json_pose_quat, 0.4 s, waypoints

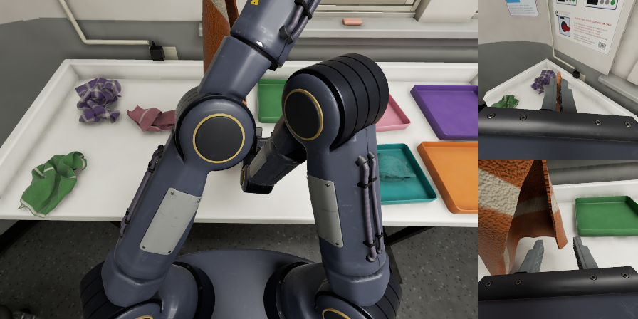R 520 -28 127, 95 7 -31, 8 -100 0, 46. L 542 33 599, 61 72 -34, 71 -68 -17, 4. Base. Head 0 56. Camera 44 -1 681, 56 0 -83, 0 -100 0
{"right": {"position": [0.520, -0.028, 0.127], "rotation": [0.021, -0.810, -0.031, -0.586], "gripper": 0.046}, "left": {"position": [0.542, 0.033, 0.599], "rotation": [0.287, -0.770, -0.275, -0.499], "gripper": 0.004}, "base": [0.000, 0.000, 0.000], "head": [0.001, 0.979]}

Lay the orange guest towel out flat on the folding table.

{"right": {"position": [0.548, -0.030, 0.119], "rotation": [0.020, -0.809, -0.028, -0.587]}, "left": {"rotation": [0.288, -0.769, -0.276, -0.499], "gripper": 0.003}, "head": [0.000, 0.979]}
